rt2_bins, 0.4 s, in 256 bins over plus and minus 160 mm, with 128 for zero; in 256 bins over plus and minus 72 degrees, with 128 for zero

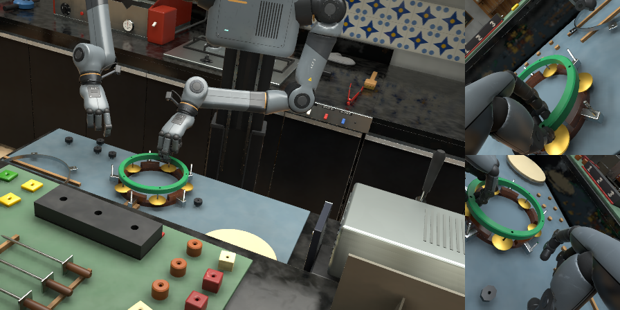R 358 -393 123, -1 0 -100, 87 50 -1, 36, tips 17 11 113, 27 82 114, 6 44 75, -13 40 67. L 348 -185 72, 12 -2 -99, -95 28 -12, 8, tips 17 -34 123, 25 -59 125, 6 -57 125, -14 -43 56. Base. Camera 1632 66 815, -88 -4 -48, -12 98 14

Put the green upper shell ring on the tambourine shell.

0 128 128 128 128 128 128 160 128 128 128 128 128 128 128 128 128 128 128 128 128 128 125 128 128 128 255 128 128 128 128 128 128 128 128 128 128 128 128 128 128 128
